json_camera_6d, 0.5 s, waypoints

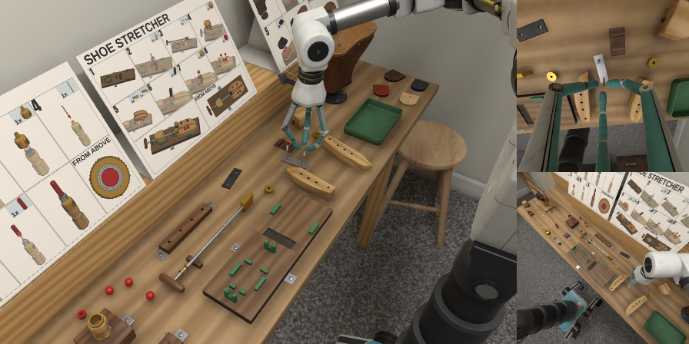R 121 -72 1170, 0 72 69, 95 -22 23, 18, tips 0 -16 200, 13 7 200, -13 8 199. Base. Camera 835, 0 -72 -69
{"arm": {"position": [0.121, -0.072, 1.170], "rotation": [-0.323, -0.657, 0.681, 0.946, -0.223, 0.234], "gripper": 0.018, "thumb": [0.000, -0.016, 0.200], "index": [0.013, 0.007, 0.200], "middle": [-0.013, 0.008, 0.199]}, "base": [0.000, 0.000, 0.000]}

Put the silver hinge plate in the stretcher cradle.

{"arm": {"position": [0.127, -0.031, 1.210], "rotation": [-0.332, -0.654, 0.680, 0.943, -0.229, 0.240], "gripper": 0.019, "thumb": [0.000, -0.016, 0.200], "index": [0.013, 0.007, 0.200], "middle": [-0.014, 0.008, 0.200]}, "base": [0.000, 0.000, 0.000]}
